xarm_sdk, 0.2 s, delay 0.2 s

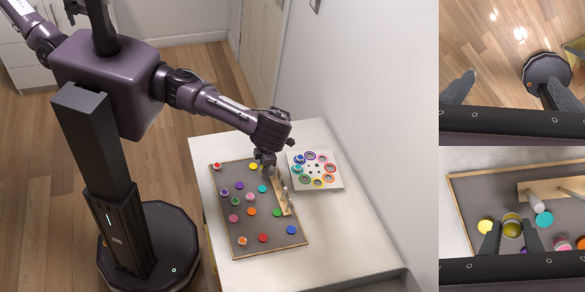R 226 -474 73, 0 0 -100, -83 -56 0, 31. L 436 421 343, 0 0 -100, 0 -100 0, 110. Base. Camera -688 -643 1302, 59 23 -77, 38 -92 2
right.set_servo_cartesian([226.4, -474.4, 73.4, -179.9, 0.0, -55.9])
right.set_gripper_position(236)
left.set_servo_cartesian([436.3, 421.5, 342.6, 180.0, 0.1, 0.0])
left.set_gripper_position(850)
base.move(0.0, 0.0, 0.0)

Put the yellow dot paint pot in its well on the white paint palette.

right.set_servo_cartesian([258.9, -502.2, 136.4, -180.0, 0.2, -55.9])
right.set_gripper_position(168)
left.set_servo_cartesian([435.9, 422.5, 342.1, 179.9, 0.0, 0.0])
base.move(-0.1, 0.1, 0.0)
